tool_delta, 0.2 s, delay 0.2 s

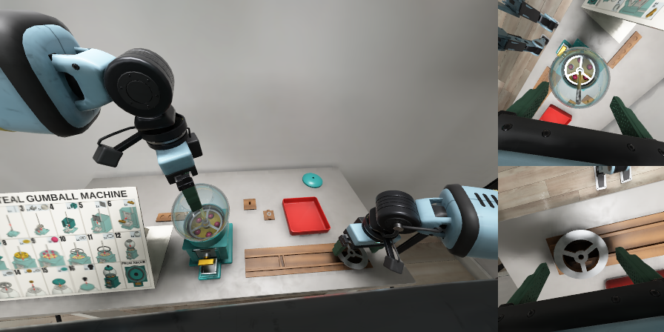R 322 527 203, 0 100 0, -100 0 -7, 107. L -130 273 237, 3 100 1, -47 0 88, 99. Base. Camera 574, 0 67 74, 100 0 0

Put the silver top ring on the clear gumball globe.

R500500500 L533512462502476508500 B500500500
